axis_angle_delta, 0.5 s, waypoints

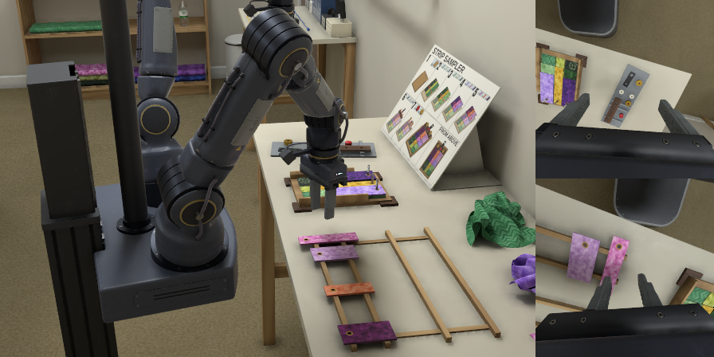R 362 -121 927, 1 0 -100, -24 97 0, 41. L 420 340 1127, 0 0 -100, 0 100 0, 110. Base. Camera -131 -1337 1629, 26 86 -43, 95 -30 -1

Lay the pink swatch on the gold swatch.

right position: -2.7 -2.1 -2.7; rotation: 0.01 0.02 -1.00 23.4
left position: 0.0 0.0 0.0; rotation: 0.27 -0.96 0.00 0.1
